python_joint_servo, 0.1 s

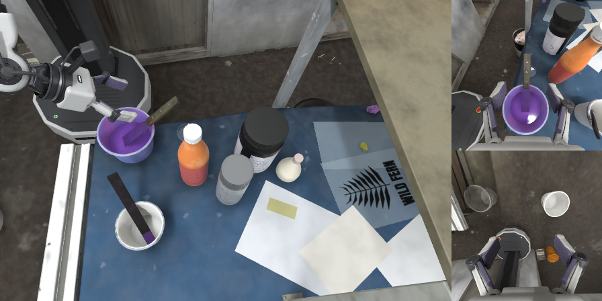R joints 133 0 58 0 -74 0, 680 -249 279, 0 0 -100, 0 -100 0, 96. L joints 134 -8 89 -41 -69 134, 566 346 205, -19 70 -69, 97 26 0, 75. Torso joints 530. Camera 926 480 718, -40 13 -91, 10 99 9
right.servo_j([2.319, 0.000, 1.020, -0.001, -1.297, 0.002])
right.gripper.move(0.096)
left.servo_j([2.336, -0.134, 1.555, -0.720, -1.205, 2.337])
left.gripper.move(0.075)
torso.move(0.530)

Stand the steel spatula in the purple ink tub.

left.servo_j([2.397, -0.142, 1.526, -0.689, -1.269, 2.269])
left.gripper.move(0.080)
